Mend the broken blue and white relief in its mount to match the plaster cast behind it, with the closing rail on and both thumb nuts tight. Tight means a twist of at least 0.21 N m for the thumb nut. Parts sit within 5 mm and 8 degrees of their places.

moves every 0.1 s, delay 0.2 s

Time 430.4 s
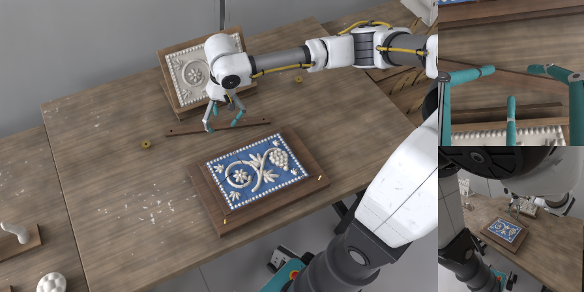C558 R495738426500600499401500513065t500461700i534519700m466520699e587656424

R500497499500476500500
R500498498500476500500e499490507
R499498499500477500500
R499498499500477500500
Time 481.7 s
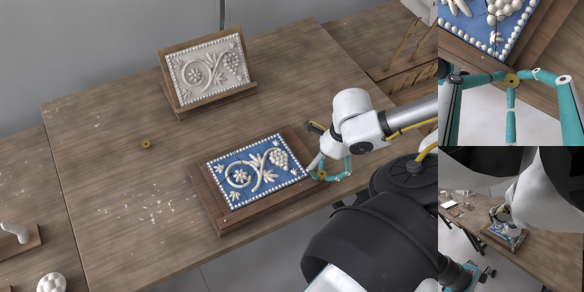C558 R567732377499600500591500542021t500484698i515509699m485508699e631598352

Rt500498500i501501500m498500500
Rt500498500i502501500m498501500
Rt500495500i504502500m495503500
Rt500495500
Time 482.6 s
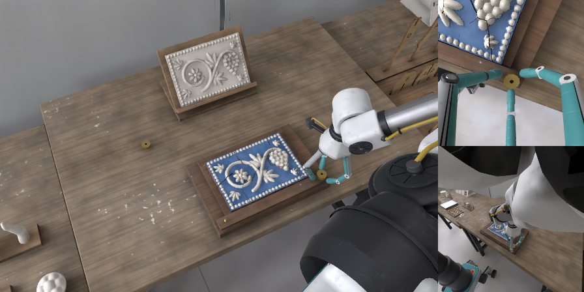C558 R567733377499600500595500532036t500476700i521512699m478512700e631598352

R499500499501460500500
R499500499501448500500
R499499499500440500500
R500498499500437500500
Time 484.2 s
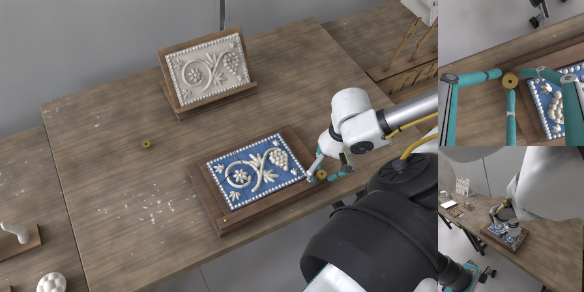C558 R567733377500600499405500531038t500475700i522513699m478513700e629595355

R499499499500436500500
R498499499500434500500
R499499498500431500500
R500499498500434500500
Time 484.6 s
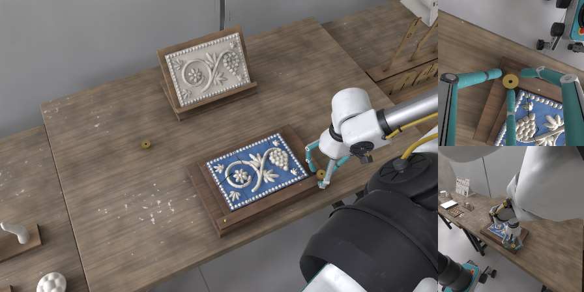C558 R567732377500600499408500460038t500475700i522513699m478513700e630596354

R500499499500436500500
R500499499501436500500
R500499499501436500500e501500499
R500499498500436500500
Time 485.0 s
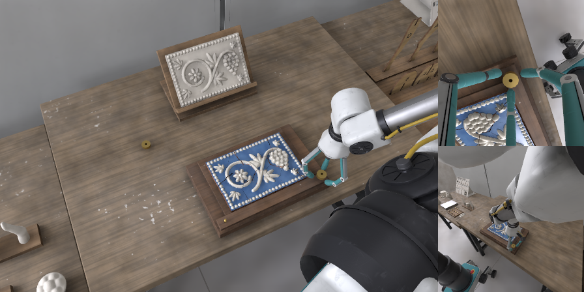C558 R567733377501600499466500406038t500475700i522513699m478513700e629596355

R500499499500436500500
R500499498500436500500
R500499498500435500500
R499499499500437500500
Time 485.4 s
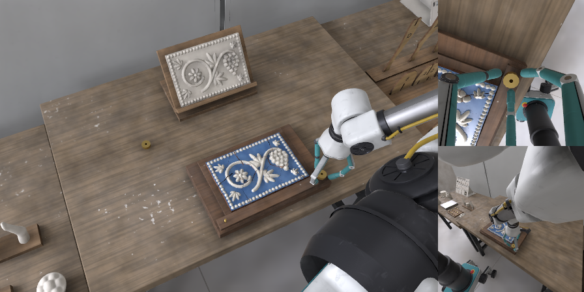C558 R568733377501600500540500408038t500475700i522513699m478513700e629596355

R500499499500446500500
R500499499500459500500
R500499499500475500500
hold
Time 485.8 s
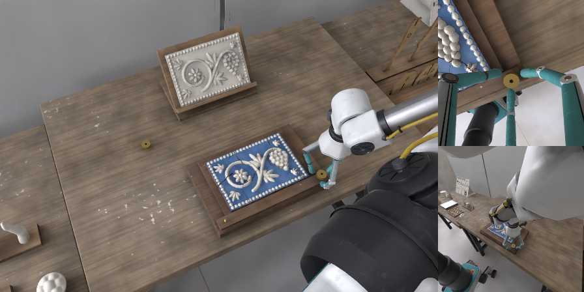C558 R568733377500600501591500460038t500475700i522513699m478513700e629595355

R499499499
hold
hold
hold
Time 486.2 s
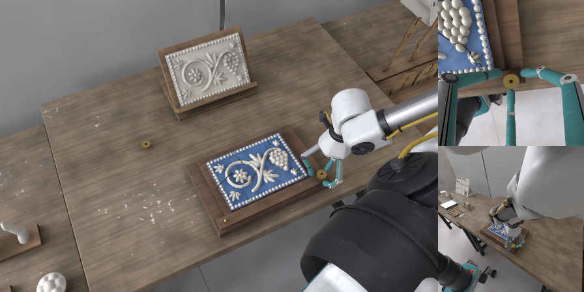C558 R568733377500600500598500481038t500475700i522513699m478513700e628594356

R500498498t500503500i498499500m503499500
Rt500505500i496497500m504498500
Rt500505500m504497500
Rt500505500i496498500m504497500
Rt500505500i496498500m504497500
Rt500505500i496498500m504498500
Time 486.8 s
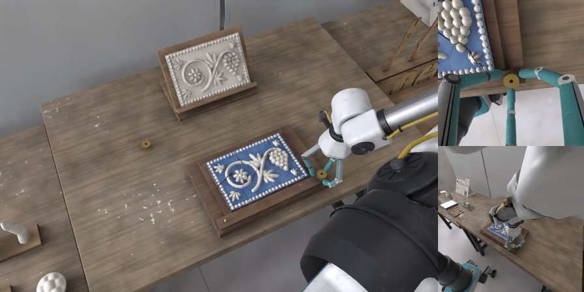C558 R568733377500600501598500480029t500479700i519511699m482511700e628594356

Rt500501500i499499500m502499500
Rt500506498i493496497m508496497
Rt500511496i486492495m514492495
Rt500514495i482490493m518490493
R499499498500502500500i483490494
R500499498500511500500
R500499498500522500500m516489493e503502497
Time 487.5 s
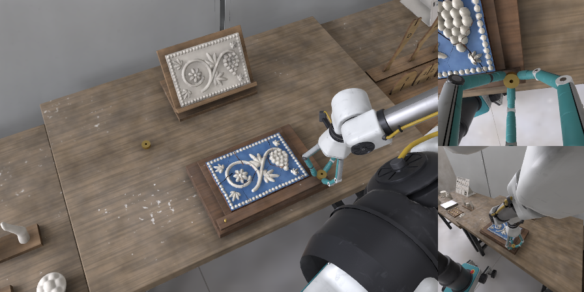C558 R568733377500600500598500480021t500484699i515510699m485509699e628594356

R500499498500539500500
R499499499500552500500
R499499498500561500500
R499499498500564500500
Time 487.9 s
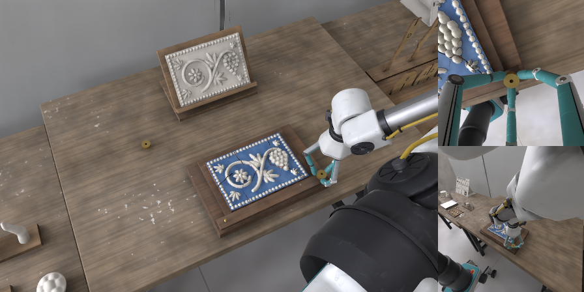C558 R568733377500600500588500452021t500484699i516509699m486509699e629595355

R499499498501564500500m514488494
R499499498500564500500
R499499498500564500500
R499499498500564500500
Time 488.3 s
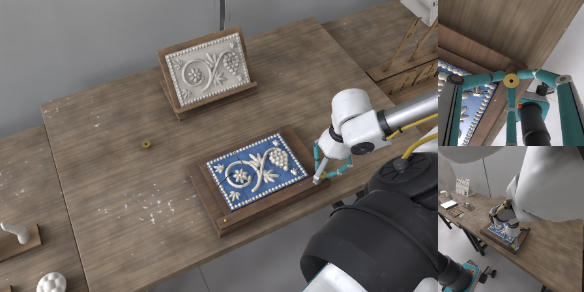C558 R568733377500600500531500405021t500483699i516509699m486509699e629595355

R499499498500564500500e502504498
R499499498500564500500
R499499498500565500500
R499499498500565500500
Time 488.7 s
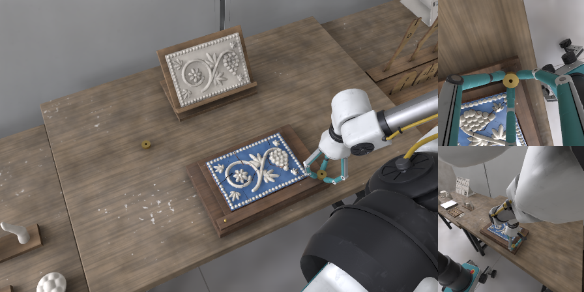C558 R567733377501600500457500410021t500483699i515508699m486508699e630596354

R499499498500565500500
R499499498500564500500
R499499498500564500500
R499500498500564500500
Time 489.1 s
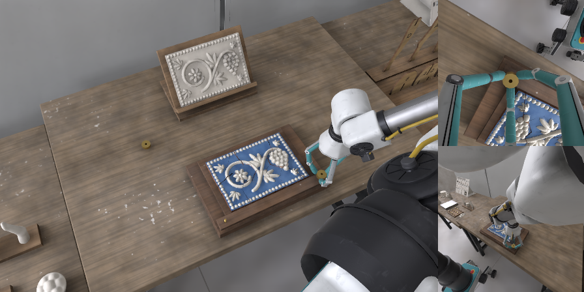C558 R567733377500600500406500466021t500483699i515508699m485508699e630596354

R499500498500564500500
R499499498500565500500i486492494
R499499498500565500500
R499499498500565500500
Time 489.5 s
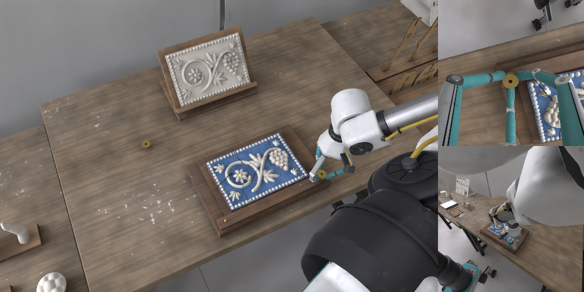C558 R567733377500600499408500540021t500483699i514509699m485508699e630597354

R499499497500564501500
R499499497500564501500
R499499497500564500500i487490495m516489494
R499499498500564500500
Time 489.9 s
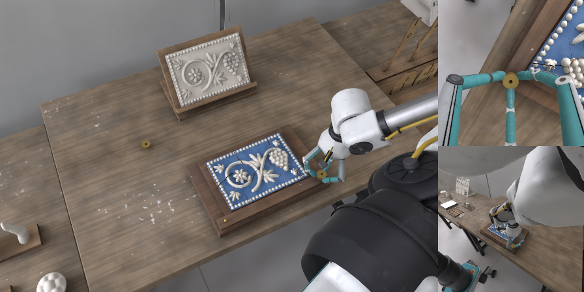C558 R567733377500600500462500593021t500483699i514509699m484508699e630597354

R499499498500564500500
R499499498500565500500
R499499498500565500500i486489494m516488493
R499499498500563500500
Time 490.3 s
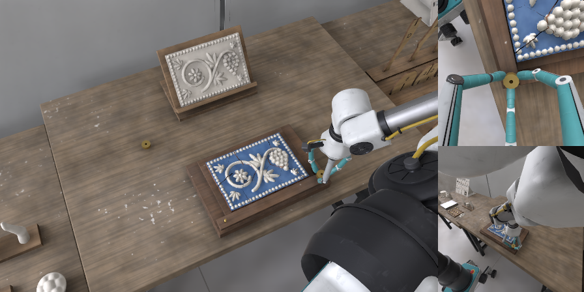C558 R567733377499600500537500593021t500484699i515510699m485509699e630597354

R499499498500554500500
R499499498500542500500
R499499498500525500500
hold
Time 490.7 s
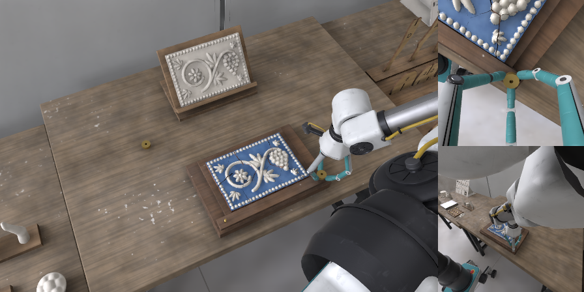C558 R568733377500600500589500546021t500484699i515509699m485509699e631597353

hold
Rm514487494
hold
Rt500510497i488492496m511490496
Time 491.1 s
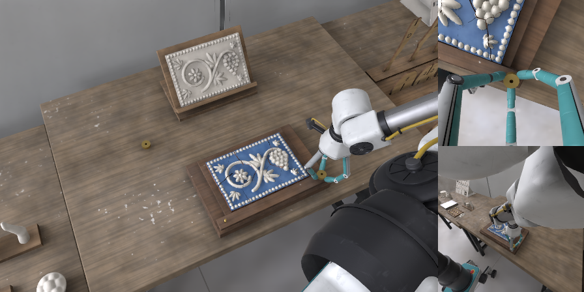C558 R568733377500600500595500532021t500484699i516509699m485509699e631597353

Rt500503499i496497499m504497499
Rt500499500i501500500m500501500
Rt500499500i501500500m499501500
Rt500498500i501501500m498500500
Rt500497500i501501500m498500500
Rt500494500i504502500m495502500
Ri505502500
Rt500496500i503501500m496502500
hold
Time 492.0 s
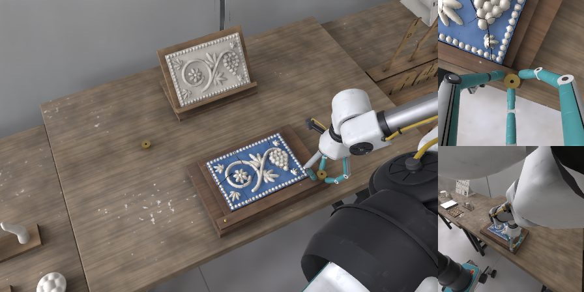C558 R567733377500600500595500532030t500479699i519512699m482511699e631597353

R500499499501498500500
R499499499501490500500
R499499498500478500500
R499499499500461500500
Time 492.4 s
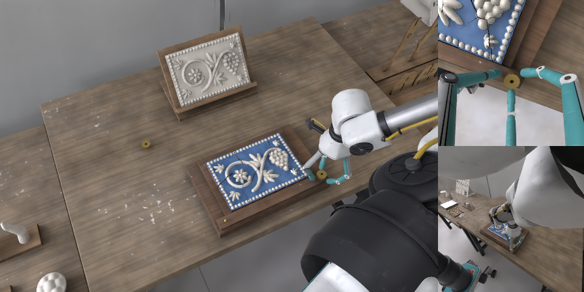C558 R567733377500600501594500533038t500475699i522513700m478513699e631597353

R500499499500447500500
R500499499500439500500
R500499499500436500500
R499499499500435500500
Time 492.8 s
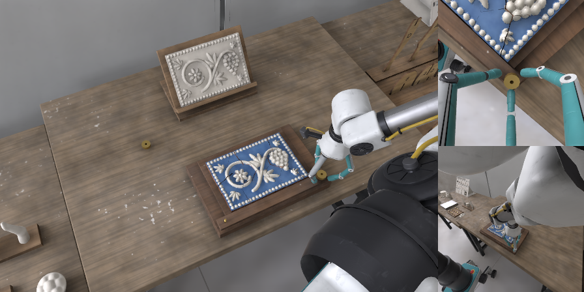C558 R567733377499600500569500573038t500475699i522513700m478513699e630597354

R499499499500435500500
R500499499500435500500
R500498499500436500500
R500499498500436500500
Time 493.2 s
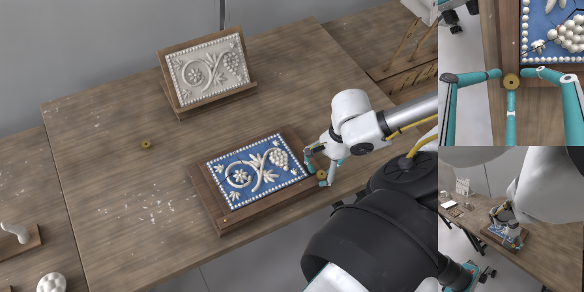C558 R567733377499600500498500600038t500475699i522513700m478513699e629596355

R500499498500436500500
R499499498500435500500
R499499498500435500500
R499499499500435500500
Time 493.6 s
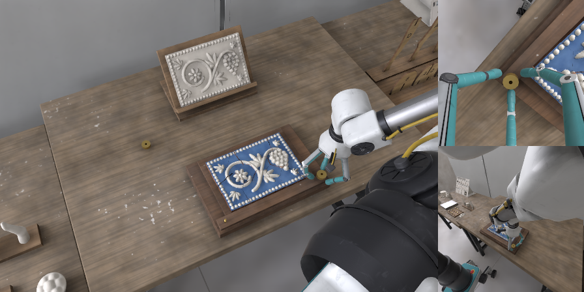C558 R567733377500600499430500571038t500475699i522513700m478513699e629595355

R500499499500435500500
R500499499500435500500
R500499499500436500500
R500499498500436500500
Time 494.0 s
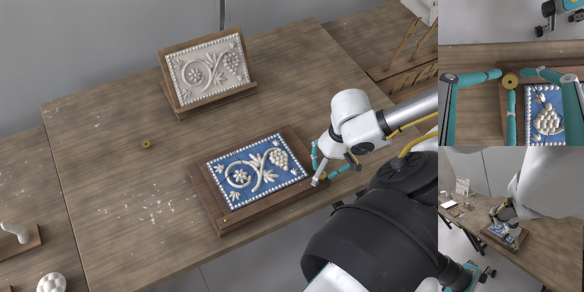C558 R567733376500600499400500501038t500475699i522513700m478513699e628594356

R500499499501436500500
R500499498501435500500
R500498499500435500500e503503496
R499498499500435500500
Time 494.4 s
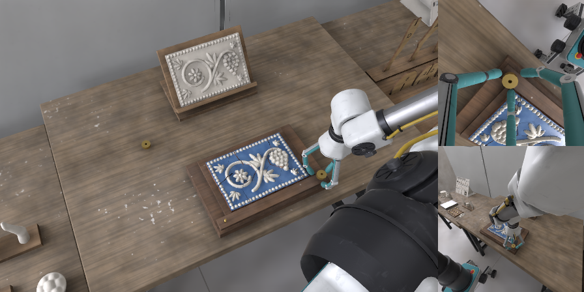C558 R567733376501600500427500431038t500475699i522513700m478513699e627593357

R499498499500435500500
R500498498500435500500
R499499498500435500500
R500500499500436500500
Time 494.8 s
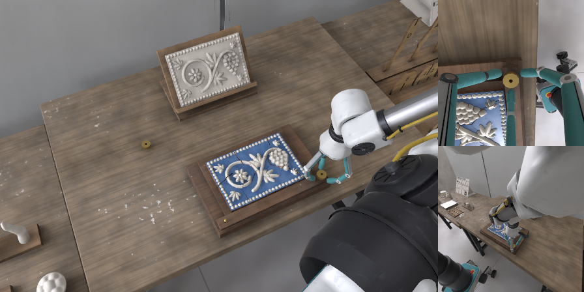C558 R568733377501600500496500400038t500475699i522513700m478513699e628594356

R500500499500436500500e500500501
R500499499500436500500
R499499499500437500500
R500499498500446500500
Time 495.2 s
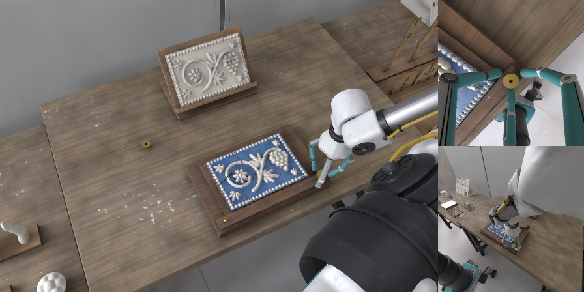C558 R568733377501600500567500426038t500475699i522513700m478513699e627593357

R500499499500458500500
R500498499500475500500
R500499498500488500500
hold
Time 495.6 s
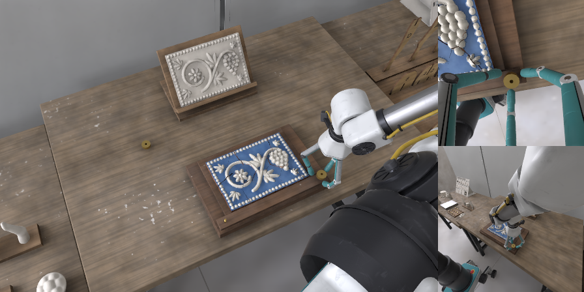C558 R568733377500600500598500478038t500475699i522513700m478513699e627593357

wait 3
Rt500502500i497499500m502498500
Rt500504500i496497500m504497500
Ri496497500
Rt500504500i496497500m504498500
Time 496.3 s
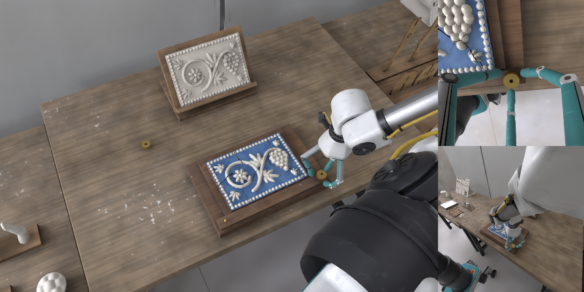C558 R568733377500600500599500484037t500475699i522513700m478513699e627592357

Rt500504500i495498500m504498500
Rt500504500i495498500m504498500
Rt500499500i500500499m504498500
R499499498t500501500i496498499m503499499
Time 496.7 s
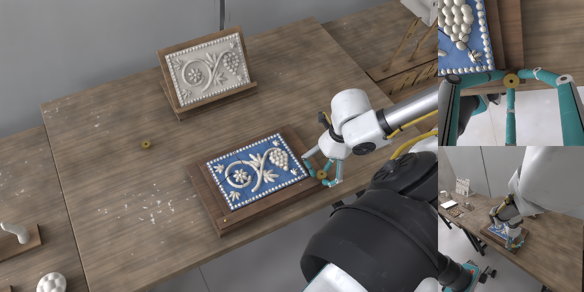C558 R568733377500600500599500484026t500481699i517510700m484509699e627592357

Rt500507498i489494496m509495497
Rt500510497i485492495m512493495
R499499499500502500500t500508498i488493496m510494496
R499498498500511500500t500508497i486492495m512493495
R499498498501523500500
R500498498501539500500t500508498
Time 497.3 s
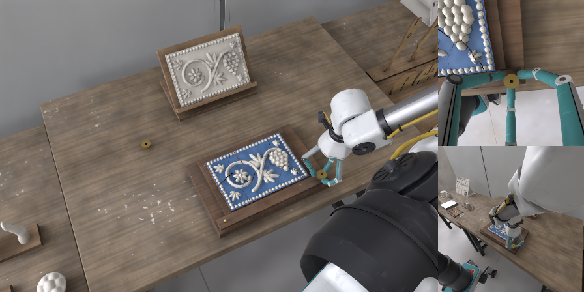C558 R568733377500600500599500483022t500482699i516509699m486508699e627593357

R500498498500552500500i485494495m511492496
R500498498500560500500
R500499498500563500500e503503497
R500499498500564500500i485496495
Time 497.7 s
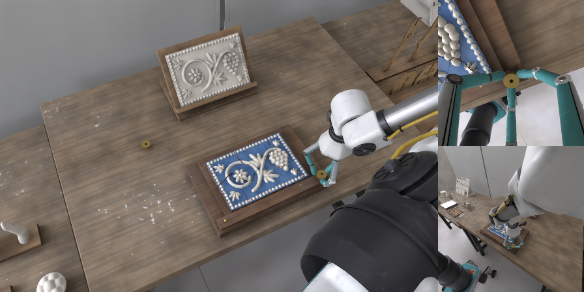C558 R568733377500600501585500447022t500482699i517508699m486509699e627593357

R500499498500565500500
R500499498500565500500
R499499498500564500500t500510497i484495495m513492495
R499498497500564500500t500509497i486496496m511493496
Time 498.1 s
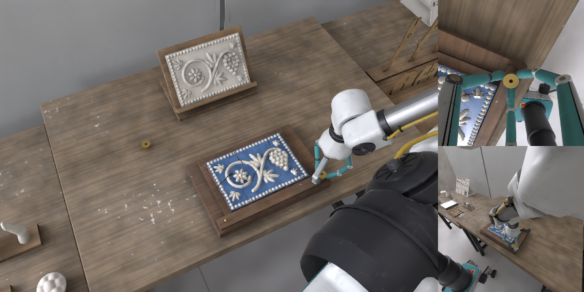C558 R568733377500600500525500403022t500482699i516508699m486508699e628594356

R500498497500564500500
R499498497500565500500t500510497i484495495m513493495
R499499498500564500500t500512496i483495494m516492494
R499499498500564500500t500513495i482493493m518491493e503504498
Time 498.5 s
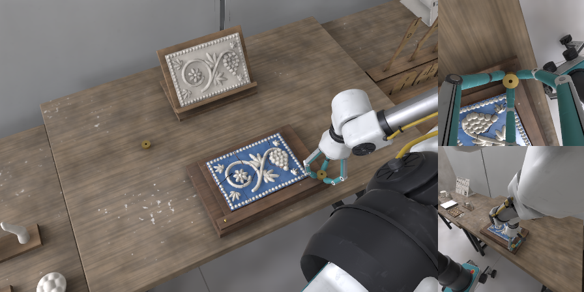C558 R568733377500600500451500413022t500482699i515508699m485507699e628594356

R499499498500564500500t500513496
R499499498500565500500i482493494m517491493
R499499498500565500500
R499498498500564500500
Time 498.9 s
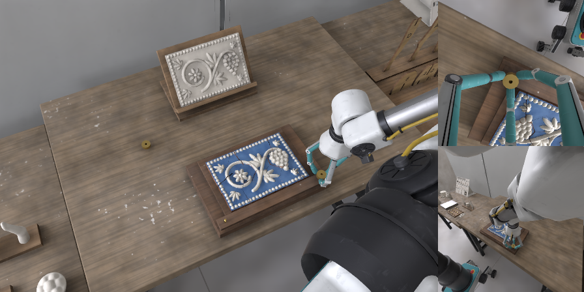C558 R567733377500600500404500471021t500482698i515508699m485508699e629595355

R499498498500564500500
R499498498500564500500
R499498498500565500500e503503497
R499499498500565500500t500507498i488495496m513494496
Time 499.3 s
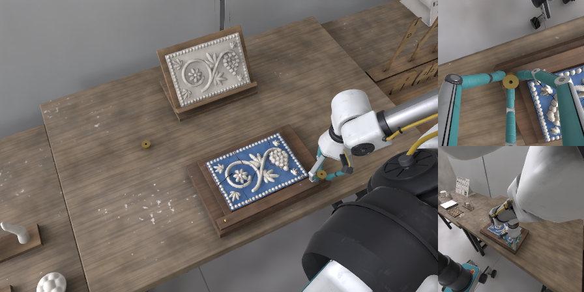C558 R567733377500600500411500546021t500483698i514509699m485508699e629595355

R499499498500564500500
R500499499500564500500m515493495
R500499499500564500500
R500499499500565500500i486495495m516491494
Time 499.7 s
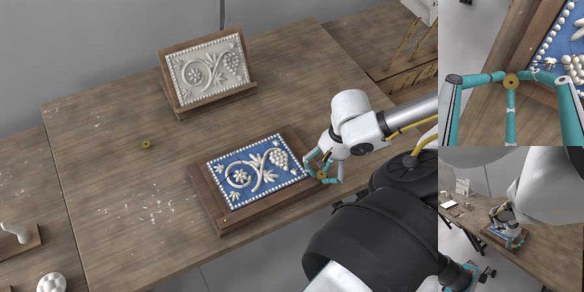C558 R567733377500600500468500595022t500483698i514509699m484509699e630596355

R500499498500564500500i487496496m514491495
R500499498500564500500
R499499498501563500500e503503496
R499499498501554500500t500508498i484494495m516490494
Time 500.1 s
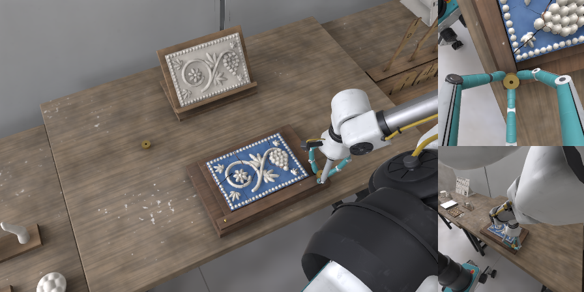C558 R567733377499600500543500590022t500483698i515509699m485509699e630596354

R500498498500542500500t500506499i486496496m514491495
R500498498500525500500t500507498i484495495m516490494
Rt499509497i482494493m517489493
Rt499508498i484495495m516490494
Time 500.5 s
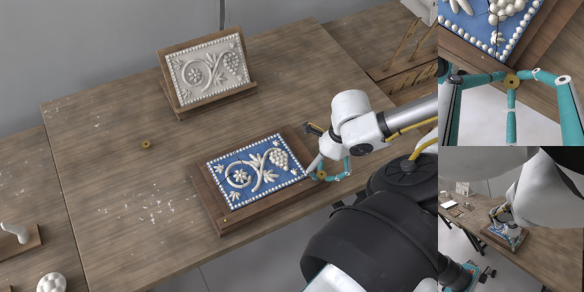C558 R567733377500600501589500545022t500483699i515509699m485509699e630597353

Rt500506498i486496495m514491494
Rt499507498i484495495m516490494
Rt500506498i487496496m513492495
Rt500502500i495499499m504497499
Rt500499500i501500500m499500500
Rt500499500i501501500m499501500
Rt500498500i501501500m498501500
Rt500498500i501501500m498501500
Rt500494500i504503500m495503500
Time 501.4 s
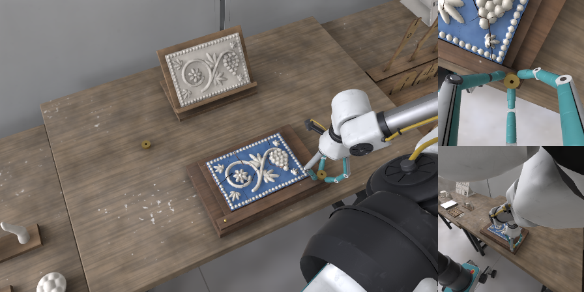C558 R567733377500600501594500535025t500482699i518510700m484510699e630597353

Ri505503499m495502500
Ri503502500
Rt500498501
R499499499500498500500
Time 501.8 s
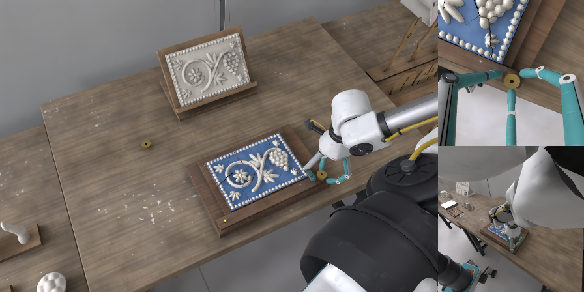C558 R567733377500600501593500535036t500476699i522513699m479513700e630597353

R499499499500490500500
R499498499500477500500
R500498498500461500500
R500499498500447500500
R500499498500439500500
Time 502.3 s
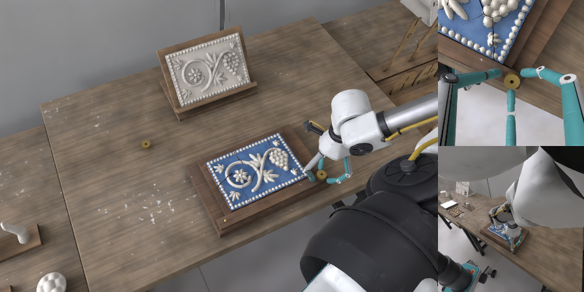C558 R567733377500600501589500545038t500474700i522513700m478513700e630597354

R499499499500436500500
R499499499500435500500
R500500499500435500500
R500499499500435500500
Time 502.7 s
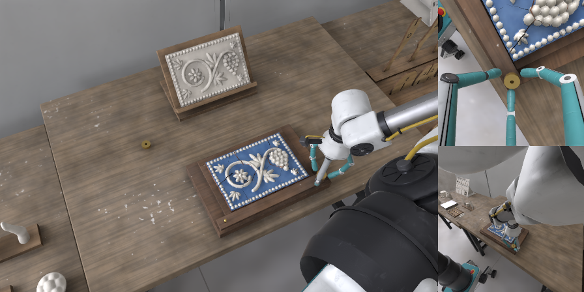C558 R567733377499600500542500591038t500474700i522513700m478513700e630596354

R500499499500435500500
R500499498500435500500
R500499499500435500500
R500499499500436500500
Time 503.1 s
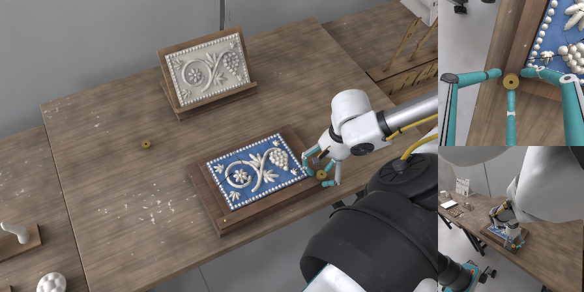C558 R567733377499600500466500594038t500474700i522513700m478513700e629595355

R500499499500436500500
R499499498500435500500e501502499
R499498498500435500500
R499498499500435500500
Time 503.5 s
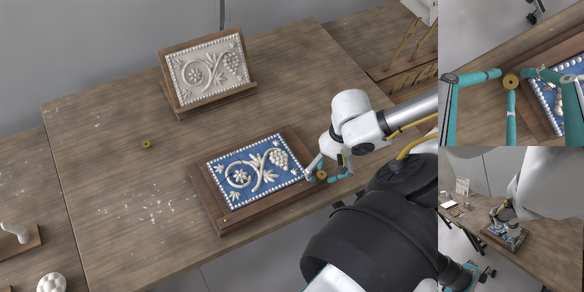C558 R567733377500600499410500544038t500474700i522513700m478513700e628594356

R500499499500435500500
R500499499500435500500
R499499498500435500500
R499499498501435500500
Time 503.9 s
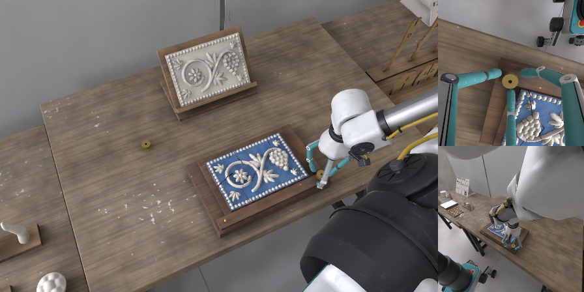C558 R567733376500600499405500468038t500474700i522513700m478513700e628595356

R499499498501435500500
R500499499500435500500e500499500
R500499499500436500500
R500499499500436500500
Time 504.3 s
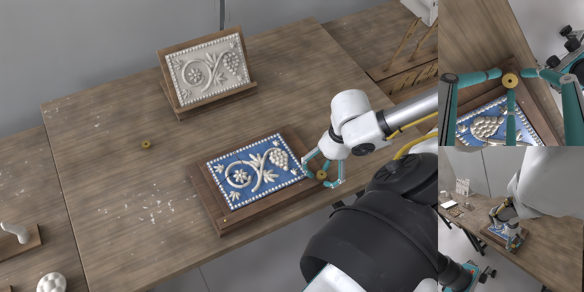C558 R567733376501600500455500411038t500474700i522513700m478513700e628594356

R500499499500435500500
R500499498500435500500
R499499499500435500500
R500499498500435500500
